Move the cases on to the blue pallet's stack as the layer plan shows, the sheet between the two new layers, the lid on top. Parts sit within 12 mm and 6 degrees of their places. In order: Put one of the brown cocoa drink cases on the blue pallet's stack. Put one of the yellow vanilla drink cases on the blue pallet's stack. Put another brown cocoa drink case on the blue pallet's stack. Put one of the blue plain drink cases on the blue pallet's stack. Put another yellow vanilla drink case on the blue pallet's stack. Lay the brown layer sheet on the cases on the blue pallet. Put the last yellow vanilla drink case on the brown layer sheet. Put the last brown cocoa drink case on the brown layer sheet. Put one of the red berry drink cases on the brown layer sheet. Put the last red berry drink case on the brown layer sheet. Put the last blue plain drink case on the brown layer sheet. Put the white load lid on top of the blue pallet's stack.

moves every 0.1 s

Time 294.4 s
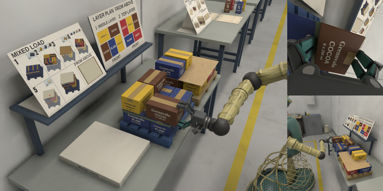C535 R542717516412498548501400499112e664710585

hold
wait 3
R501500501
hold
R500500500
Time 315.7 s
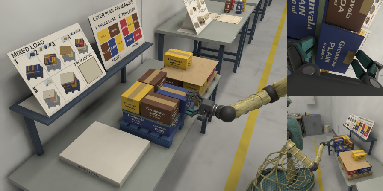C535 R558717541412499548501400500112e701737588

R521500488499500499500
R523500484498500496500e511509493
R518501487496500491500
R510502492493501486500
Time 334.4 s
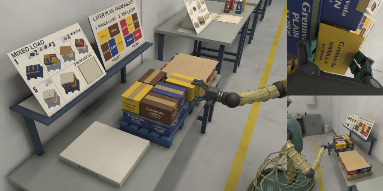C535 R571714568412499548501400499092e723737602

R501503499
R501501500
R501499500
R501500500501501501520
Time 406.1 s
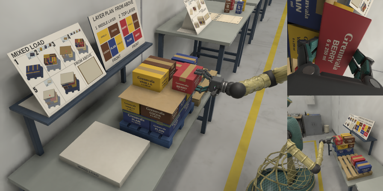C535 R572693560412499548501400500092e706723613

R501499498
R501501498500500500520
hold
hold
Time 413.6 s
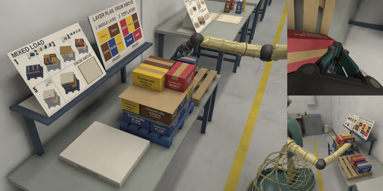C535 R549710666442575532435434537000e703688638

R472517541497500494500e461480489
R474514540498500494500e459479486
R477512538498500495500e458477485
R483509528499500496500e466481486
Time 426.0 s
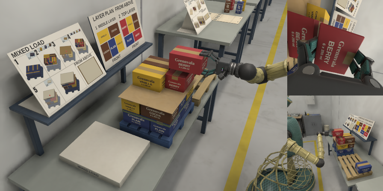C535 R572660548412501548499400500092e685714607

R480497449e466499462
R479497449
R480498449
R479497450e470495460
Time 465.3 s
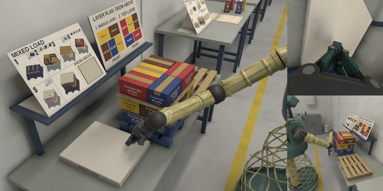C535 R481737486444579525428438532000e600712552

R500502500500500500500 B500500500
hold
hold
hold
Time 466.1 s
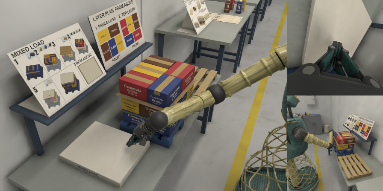C535 R483737484443579524427438530000e601712553

R521488484501490503500
R526483479501488503500e508508512
R528483478501488503500e508508510
R528482479501487503500e507506511
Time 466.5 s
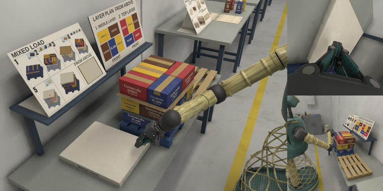C535 R494730476436575514426434516000e604715558

R528481479501487503500e506505512
R530481479500489503500e505505510
R535482479500490504500e507506510
R539481478500491505500e508507508
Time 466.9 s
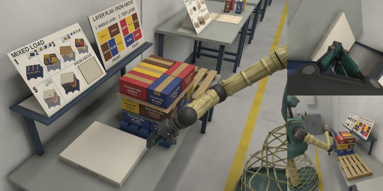C535 R508722467430571504429430504000e606718563

R543480479500493506500e508507506
R544480482500495506500e508508505
R547480484500496507500e509509503
R548481486500497507500e509509501
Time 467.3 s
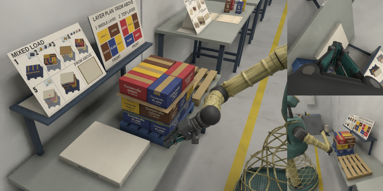C535 R527714460423564498436423499000e610721565

R549480485500498507500e507507498
R548478483500498507500e505506495
R547478483500498508500e503505492
R547478485500498508500e502504491
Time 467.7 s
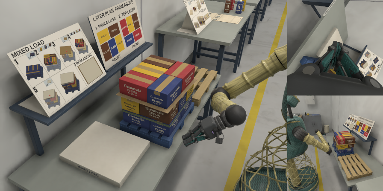C535 R548704453416555495445416497000e613724564

R548478486500498507500e502504490
R547479486500498507500e501503488
R547480487499498507500e500503487
R542482488499498506500e500502486
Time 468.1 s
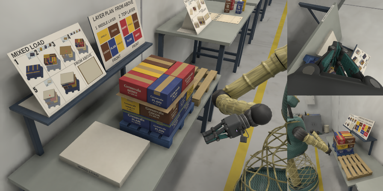C535 R568696448411546491454411496000e613726560

R531487490500499505500e500501487
R519493493500499503500
R508497497500500501500
hold
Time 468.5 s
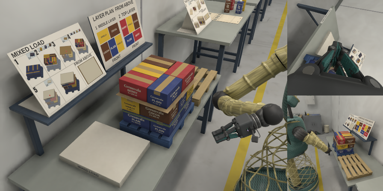C535 R575693446410542491458409495000e613726556

hold
R500500499
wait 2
B500500498
B500500493
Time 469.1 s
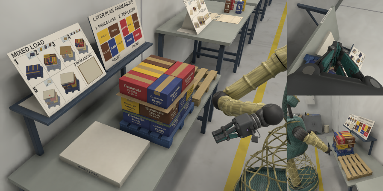C535 R575693446410543491458410496000e613726556

B500500487
B500500481
B500500476
B500500470
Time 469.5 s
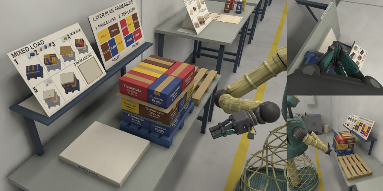C535 R573693453410543496458410498000e617726561

R500500501 B500500464
B500500459
B500500454
B500500449
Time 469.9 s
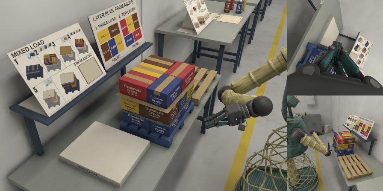C535 R569693470410543506458410503000e627726572

B500500444
B500500440
B500500436
B500500433
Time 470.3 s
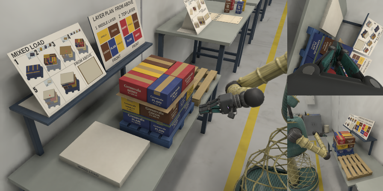C535 R569693496412543522459410510000e643726586

R500500501 B500500428
B500500425
B500500423
B500500420
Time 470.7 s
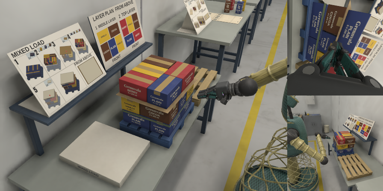C535 R574693528419543541462410519000e667726600

B500500417
B500500417
B500500414
B500500413
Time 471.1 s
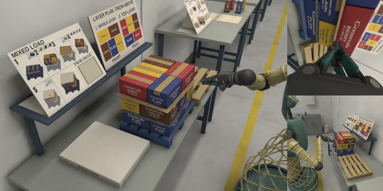C535 R589693562432543560468410528000e696726608

B500500414
B500500413
B500500414
B500500415
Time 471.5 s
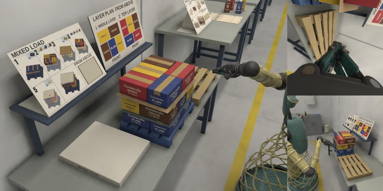C535 R612693591450543575476410535000e728726608

B500500415
B500500416
B500500419
B500500422
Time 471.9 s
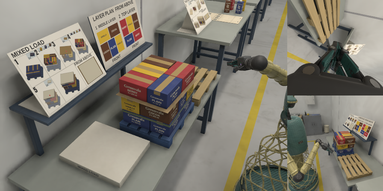C535 R641693613470543585486410540000e757726601

B500500424
B500500426
B500500429
B500500433
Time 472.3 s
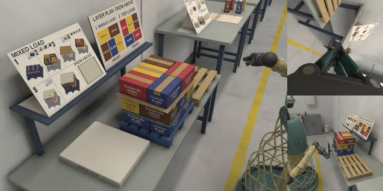C535 R671693626490543590495410542000e781726588

B500500438
B500500442
R499500499 B500500446
B500500451
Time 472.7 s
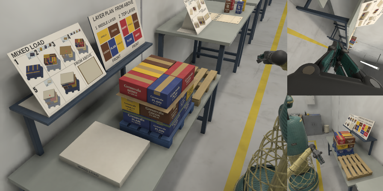C535 R696693631506543590503410542000e798726575

B500500456
B500500461
B500500466
B500500472
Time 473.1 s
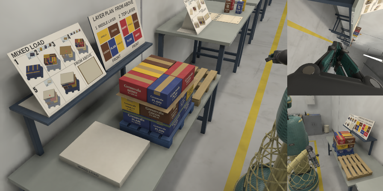C535 R713693632517543589508410542000e807726564

R499500500 B500500478
B500500484
R498500501 B500500489
hold
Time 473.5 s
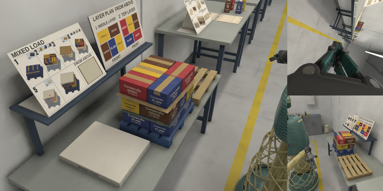C535 R720693632521543588510410541000e811726559

B498500499
B494500500
R500499499 B489500500
B484500500
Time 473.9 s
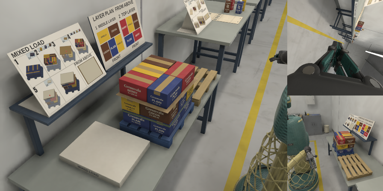C535 R719693630522543588510410541000e810726556

B479500500
B474500500
B469500500
B465500500
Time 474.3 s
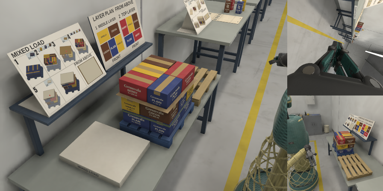C535 R714693621522543588510410541000e805726547

B460500500
B455500500
B452500500
B448500500
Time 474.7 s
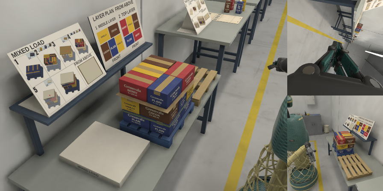C535 R706693604522543588510409541000e796726530

B444500500
B440500500
B438500500
B435500500
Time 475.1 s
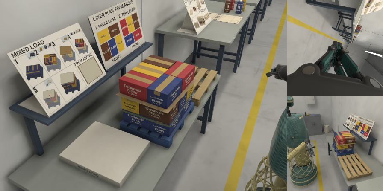C535 R694693582522543588510410541000e785726508

B432500500
B430500499
B428500499
B427500500
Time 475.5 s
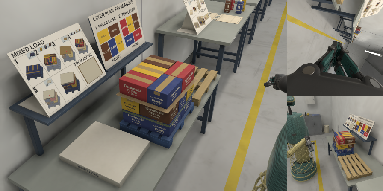C535 R681693555522543588510409541000e771726481

B425500500
B424500500
B424500500
R500500500 B424500500
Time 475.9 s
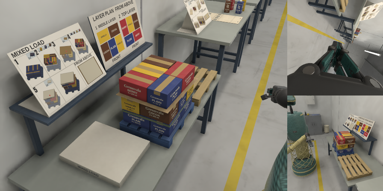C535 R666693526522543588510410541000e756726452

B425500500
B425500500
B426500500
B428500499
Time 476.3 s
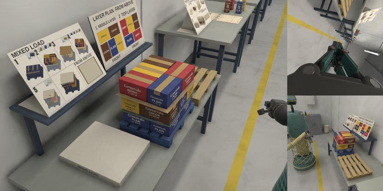C535 R651693497522542588510409541000e742726423

B429500499
B430500500
B433500500
B435500500
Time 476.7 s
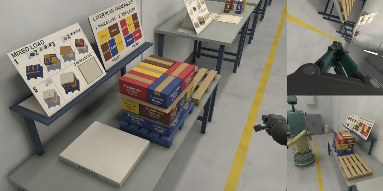C535 R638693470522542588510409541000e728726397

B439500500
B441500500
B445500500
B448500500
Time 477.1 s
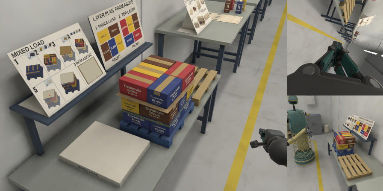C535 R626693448522542588510409541000e716726374

B453500500
B457500500
B461500500
B465500499
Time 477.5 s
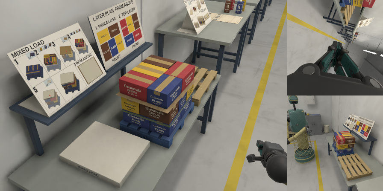C535 R617693431522543588510409541000e708726357

B470500499
B475500500
B480500500
B485500500
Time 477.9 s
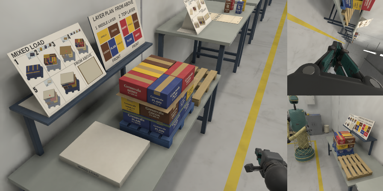C535 R612693421522542588510409541000e703726347

B490500500
hold
B499500504
B500500512
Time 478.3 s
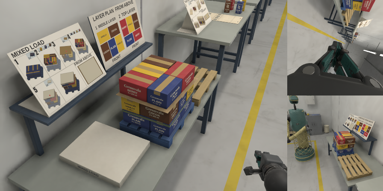C535 R611693419522543588510410541000e701726345

B500500522
B500500532
R499500500 B500500542
R498500500 B501500551
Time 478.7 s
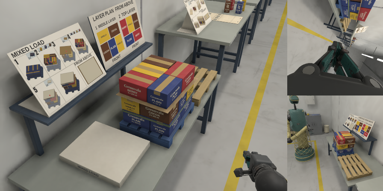C535 R597693419514543589506410542000e694726354

B501500559
B500500566
B500500571
B500500577
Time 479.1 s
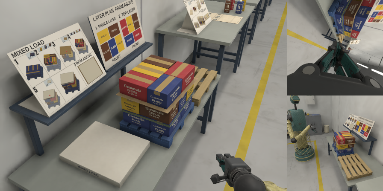C535 R569693415496542590498409542000e677726370

R499500500 B500500579
B500500581
R499500499500499500500 B500500581
R500500500 B500500580
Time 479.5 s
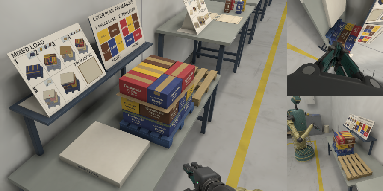C535 R537693403475543587488410541000e652726385

B500500578
B500500574
B500500568
B500500562
